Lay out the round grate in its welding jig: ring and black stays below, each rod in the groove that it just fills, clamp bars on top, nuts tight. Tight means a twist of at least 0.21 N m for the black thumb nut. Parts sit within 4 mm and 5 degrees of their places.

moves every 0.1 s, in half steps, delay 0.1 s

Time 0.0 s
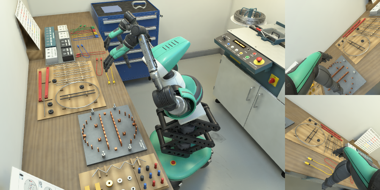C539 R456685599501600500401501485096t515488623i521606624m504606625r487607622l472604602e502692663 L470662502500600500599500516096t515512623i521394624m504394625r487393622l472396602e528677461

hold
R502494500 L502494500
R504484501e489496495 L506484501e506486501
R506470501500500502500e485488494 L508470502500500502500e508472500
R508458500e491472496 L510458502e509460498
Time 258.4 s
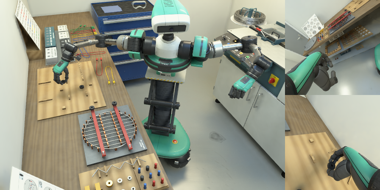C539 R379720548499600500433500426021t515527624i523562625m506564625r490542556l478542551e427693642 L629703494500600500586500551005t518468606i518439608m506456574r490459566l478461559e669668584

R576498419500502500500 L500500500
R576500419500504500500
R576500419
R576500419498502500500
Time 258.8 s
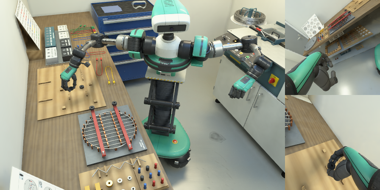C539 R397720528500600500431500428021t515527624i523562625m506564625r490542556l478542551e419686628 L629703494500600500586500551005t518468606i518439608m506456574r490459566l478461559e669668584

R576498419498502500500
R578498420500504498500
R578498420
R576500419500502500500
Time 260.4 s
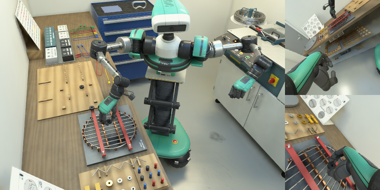C539 R461720461500600500425500434021t514527624i523562625m506564625r490543556l478542551e439666553 L629703494500600500586500551005t518468606i518439608m506456574r490459566l478461559e669668584

R574502419498502500500
R571504422498502500500e611516439
R566508429498504501500e618518451
R552512444
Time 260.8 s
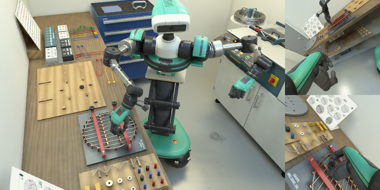C539 R478721443501600501423501436021t514527624i523562625m506564625r490543556l478542551e462669538 L629703494500600500586500551005t518468606i518439608m506456574r490459566l478461559e669668584

R534510461
R518508475
R509504486
R506504491
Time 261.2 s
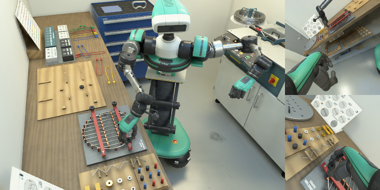C539 R487723434500600500423500437021t514527624i523562625m506564625r490543556l478542551e481673533 L629703494500600500586500551005t518468606i518439608m506456574r490459566l478461559e669668584

R503502495
hold
hold
hold
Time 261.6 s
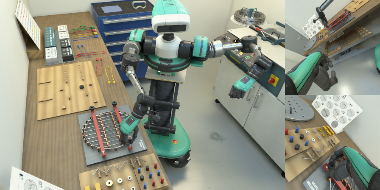C539 R488724433500600500423500437021t514527624i523562625m506564625r490543556l478542551e484675532 L629703494500600500586500551005t518468606i518439608m506456574r490459566l478461559e669668584

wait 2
R500500500
R500502498
R499506498e507514497
R500508500e503516497
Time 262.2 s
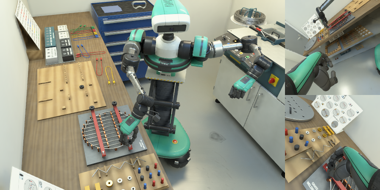C539 R488725433500600500423500437021t514527624i523562625m506564625r490543556l478542551e485676532 L629703494500600500586500551005t518468606i518439608m506456574r490459566l478461559e669668584

R500510500m501493498e502512499
R500508500e500506498
R500510502
R500510500
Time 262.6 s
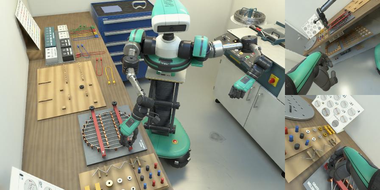C539 R488727433500600500423500437021t514527624i523562625m507564626r490543556l478542551e485678532 L629703494500600500586500551005t518468606i518439608m506456574r490459566l478461559e669668584

R500510500
R500506500
hold
hold
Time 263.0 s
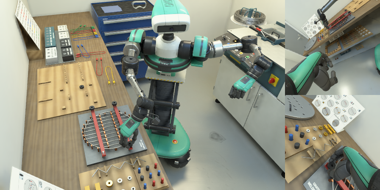C539 R487728433500600500423500437021t514527624i523562625m507564626r490543556l478542551e485678532 L629703494500600500586500551005t518468606i518439608m506456574r490459566l478461559e669668584

Rt501508498i499496499m500496498
Rt500499500i500499500m500499500
Ri500501500m500501500
Rt500499500i500502500m500502500
Rt500498500i500503500m500503500
Rt500497500i500503500m500503500
Rt501493500i500509500m500508500r500498504l500500502
Rt501496500m499506499r500499503l500499503
Rr500498507l501498506
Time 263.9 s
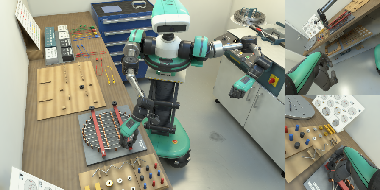C539 R487728433500600500423500437031t514522624i524567626m507569626r490543556l478542551e485678532 L629703494500600500586500551005t518468606i518439608m506456574r490459566l478461559e669668584

Rr500499504
Rl500500503
Rr500500502l500500502
R500490502r500500502l500500502
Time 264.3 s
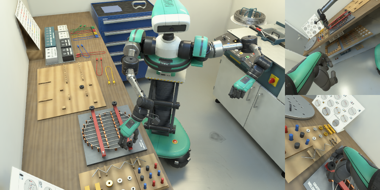C539 R487728433500600500423500437039t514520624i524573626m506574625r490541562l479540557e485678532 L629703494500600500586500551005t518468606i518439608m506456574r490459566l478461559e669668584

R497476503
R491470514r500500502
R478476534500498500500r500500502l500500501
R468484550500494500500
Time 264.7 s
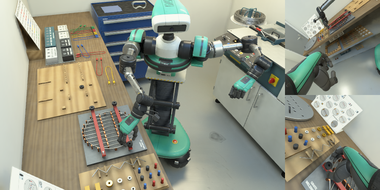C539 R486724435500600500423499436039t514520624i524573626m506574625r490541565l479540559e481676532 L630703494500600500586500551005t518468606i518439608m506456574r490459566l478461559e669668584

R459488560500492498500t501499500i500501500m500501500
R449492577502492499500e384484549
R444498590502490499500e383486561
R441500597502488499500e386492576
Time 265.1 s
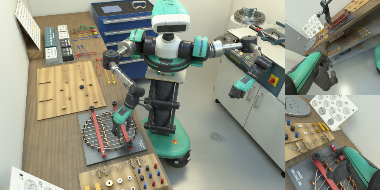C539 R475722451500600499427499431040t515519624i524574626m506574625r490541566l478540559e450672543 L629703494500600500586500551005t518468606i518439608m506456574r490459566l478461559e669668584

R439500597502488500500
R439500597502490500500
R441502595502490499500
R439500595502488499500
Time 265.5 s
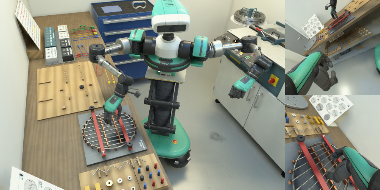C539 R464722469500600499432499427040t515519624i524574626m506575625r490541566l478540559e434673557 L629703494500600500586500551005t518468606i518439608m506456574r490459566l478461559e669668584

R439500595502488500500
R439500595502488500500e448506607
R439500595502488499500e457508615
R441502595502490499500e466514619
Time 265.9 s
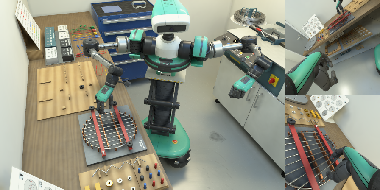C539 R450722492500600499440499420040t515519624i524574626m506575625r490541566l478540559e418675585 L629703494500600500586500551005t518468606i518439608m506456574r490459566l478461559e669668584

R441500595502490500500
R439502595502488500500
R439500595502488500500
R441500595502490500500
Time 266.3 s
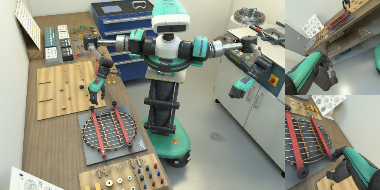C539 R437722512500600499446499416040t515519624i524574626m506575625r490541566l478540559e416680612 L629703494500600500586500551005t518468606i518439608m506456574r490459566l478461559e669668584

R441500593502490500500
R440500593502488500500
R440502593502488499500e546528611
R441500593500490498500e556532605
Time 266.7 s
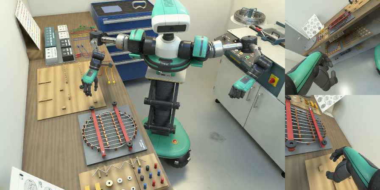C539 R424722532500600500454500411040t515519624i524574626m506575625r490541566l478540559e423685638 L629703494500600500586500551005t518468606i518439608m506456574r490459566l478461559e669668584

R440500593500490500500e561530590
R440502593502488500500e563526582
R442508591502488500500e562524568
R445512586500490500500e558522552
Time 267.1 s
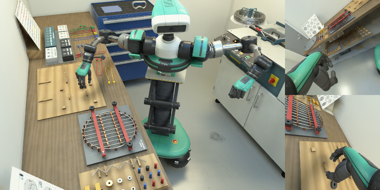C539 R413722549500600499460499408040t515519624i524574626m506575625r490541566l478540559e433690652 L629703494500600500586500551005t518468606i518439608m506456574r490459566l478461559e669668584

R452522575502492500500
R465522555502494500500
R477518536502496500500
R485514521500496500500
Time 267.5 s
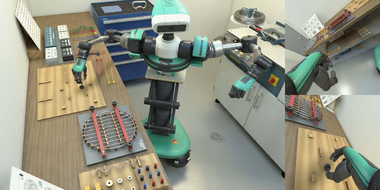C539 R403727564500600500465500406040t515519624i524574626m506575625r490541566l478540559e445694663 L629703494500600500586500551005t518468606i518439608m506456574r490459566l478461559e669668584

R491510512
R494504507
R497502505
hold
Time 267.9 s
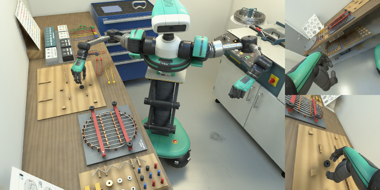C539 R402728566500600499467499406040t515519624i524574626m506575625r490541566l478540559e446694663 L629703494500600500586500551005t518468606i518439608m506456574r490459566l478461559e669668584

hold
hold
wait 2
R499510487
R497522477
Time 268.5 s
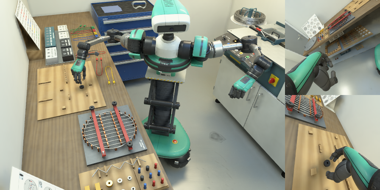C539 R402728566500600499467499406040t515519624i524574626m506575625r490541566l478540559e446694663 L629703494500600500586500551005t518468606i518439608m506456574r490459566l478461559e669668584

R497534477
R500538484e492506492
R499532494
R500520498
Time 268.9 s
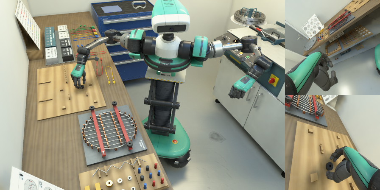C539 R401736562500600500467500406040t515519624i524574626m506575625r490541566l478540559e444694661 L629703494500600500586500551005t518468606i518439608m506456574r490459566l478461559e669668584

R502512500
R500508500
hold
hold
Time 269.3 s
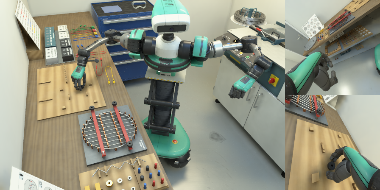C539 R401738562500600499467500406041t515519624i524574626m506575625r490541566l478540559e444694661 L629703494500600500586500551005t518468606i518439608m506456574r490459566l478461559e669668584

Rt500503500i500496500m500497500
Rt500505500i500494500m500495500
hold
Rt499505500i500494500m500495500
Rt499504500i500494500m500495500
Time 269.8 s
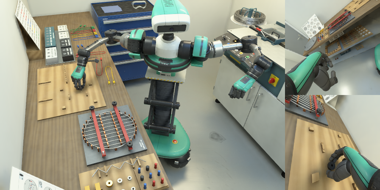C539 R401738562500600500467500406030t515524624i524568626m506569625r490541566l478540559e444694661 L629703494500600500586500551005t518468606i518439608m506456574r490459566l478461559e669668584

Rt500504500i500494500m500495500
Rt500505500i500494500m500495500
Rt500501500i500498500m500499500
Rt501506499i499497499m500498499
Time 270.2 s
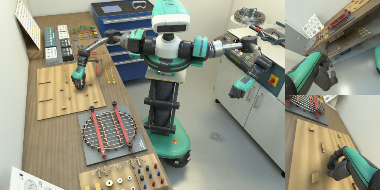C539 R401738562500600499467499406024t515525625i524563626m506565626r490541566l478540559e444694661 L629703494500600500586500551005t518468606i518439608m506456574r490459566l478461559e669668584

Rt501512497i499495498m500496498r500500497l500500498
Rt501516495i499493497m500494497l501500497
Rt501515496
Rt501515496i499491498m499492498r500500497l501501498
